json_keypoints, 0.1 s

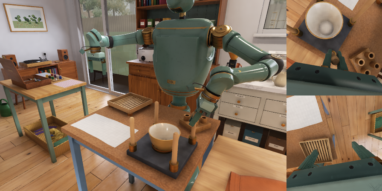R 421 -383 1089, 0 0 -100, 0 -100 0, 110. L 486 277 977, 13 -38 -91, -93 -35 1, 17. Base. Camera 1102 479 1334, -75 -55 -36, -59 81 -1
{"right": {"points": [421.0, -382.7, 1209.0, 420.9, -317.7, 1089.0, 421.0, -447.7, 1089.0]}, "left": {"points": [469.8, 322.2, 1086.5, 468.4, 269.9, 976.9, 503.2, 283.1, 976.5]}, "base": [0.0, 0.0, 0.000]}

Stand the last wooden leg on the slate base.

{"right": {"points": [421.7, -382.6, 1208.6, 421.6, -317.7, 1088.6, 421.7, -447.7, 1088.7]}, "left": {"points": [469.5, 322.1, 1082.0, 476.9, 272.8, 972.4, 495.8, 280.0, 972.3]}, "base": [0.1, 0.1, 0.000]}
